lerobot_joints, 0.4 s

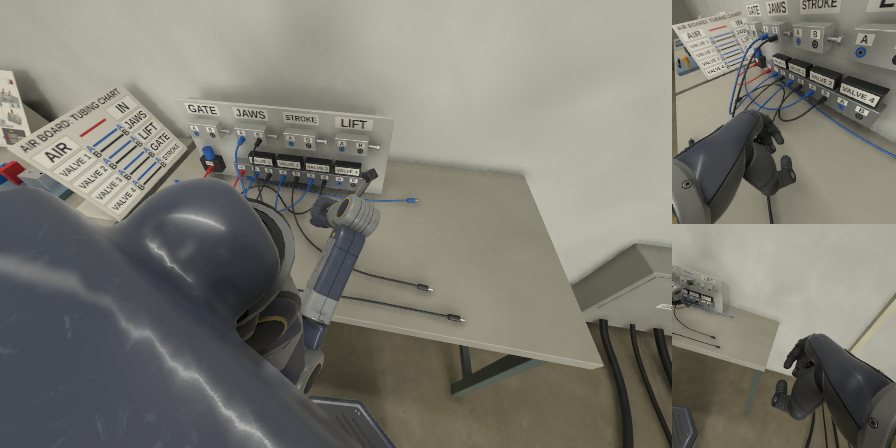R joints 85 85 -43 61 119 -109 -33, 381 -475 1271, 1 45 -90, 82 51 26, 10, tips 17 29 106, 18 64 108, 6 44 74, -10 40 66, -21 39 59. L joints -12 6 32 113 -40 -88 87, 396 437 962, 43 17 -89, 32 -95 -3, 9, tips 17 -30 107, 17 -65 108, 6 -43 74, -10 -41 64, -22 -40 58. Torso joints 659. Base. Head 50 50. Camera 82 57 1516, 41 49 -77, 77 -64 0
{"right_j1.pos": 84.9, "right_j2.pos": 84.7, "right_j3.pos": -43.5, "right_j4.pos": 61.4, "right_j5.pos": 119.3, "right_j6.pos": -108.8, "right_j7.pos": -32.7, "right_grip.pos": 10, "right_thumb_x.pos": 17.2, "right_thumb_y.pos": 29.3, "right_thumb_z.pos": 106.5, "right_index_x.pos": 17.7, "right_index_y.pos": 64.1, "right_index_z.pos": 108.1, "right_middle_x.pos": 6.4, "right_middle_y.pos": 43.8, "right_middle_z.pos": 73.8, "right_ring_x.pos": -9.8, "right_ring_y.pos": 40.1, "right_ring_z.pos": 66.3, "right_little_x.pos": -21.1, "right_little_y.pos": 39.0, "right_little_z.pos": 59.3, "left_j1.pos": -12.2, "left_j2.pos": 5.9, "left_j3.pos": 32.2, "left_j4.pos": 112.8, "left_j5.pos": -40.5, "left_j6.pos": -88.3, "left_j7.pos": 87.3, "left_grip.pos": 9, "left_thumb_x.pos": 17.0, "left_thumb_y.pos": -29.8, "left_thumb_z.pos": 106.8, "left_index_x.pos": 17.4, "left_index_y.pos": -64.6, "left_index_z.pos": 108.2, "left_middle_x.pos": 5.9, "left_middle_y.pos": -43.1, "left_middle_z.pos": 74.3, "left_ring_x.pos": -10.2, "left_ring_y.pos": -41.0, "left_ring_z.pos": 64.2, "left_little_x.pos": -21.7, "left_little_y.pos": -39.5, "left_little_z.pos": 58.5, "t1.pos": 658.6, "forward.pos": 0.0, "left.pos": 0.0, "turn_left.pos": 0.0, "pan.pos": 50.0, "tilt.pos": 49.9}

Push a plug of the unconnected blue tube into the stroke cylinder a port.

{"right_j1.pos": 84.8, "right_j2.pos": 84.7, "right_j3.pos": -43.5, "right_j4.pos": 61.4, "right_j5.pos": 119.2, "right_j6.pos": -108.7, "right_j7.pos": -32.7, "right_grip.pos": 10, "right_thumb_x.pos": 17.2, "right_thumb_y.pos": 30.1, "right_thumb_z.pos": 105.9, "right_index_x.pos": 17.6, "right_index_y.pos": 64.0, "right_index_z.pos": 108.1, "right_middle_x.pos": 6.4, "right_middle_y.pos": 44.1, "right_middle_z.pos": 73.8, "right_ring_x.pos": -9.8, "right_ring_y.pos": 40.2, "right_ring_z.pos": 66.4, "right_little_x.pos": -21.5, "right_little_y.pos": 39.7, "right_little_z.pos": 58.6, "left_j1.pos": -19.7, "left_j2.pos": -8.1, "left_j3.pos": 24.3, "left_j4.pos": 126.0, "left_j5.pos": -34.2, "left_j6.pos": -91.9, "left_j7.pos": 88.0, "left_grip.pos": 9, "left_thumb_x.pos": 17.2, "left_thumb_y.pos": -29.8, "left_thumb_z.pos": 106.8, "left_index_x.pos": 17.0, "left_index_y.pos": -64.1, "left_index_z.pos": 108.0, "left_middle_x.pos": 5.7, "left_middle_y.pos": -43.2, "left_middle_z.pos": 74.5, "left_ring_x.pos": -10.2, "left_ring_y.pos": -40.1, "left_ring_z.pos": 65.8, "left_little_x.pos": -21.3, "left_little_y.pos": -38.6, "left_little_z.pos": 60.0, "t1.pos": 658.5, "forward.pos": 0.2, "left.pos": 0.2, "turn_left.pos": 0.0, "pan.pos": 49.8, "tilt.pos": 49.9}
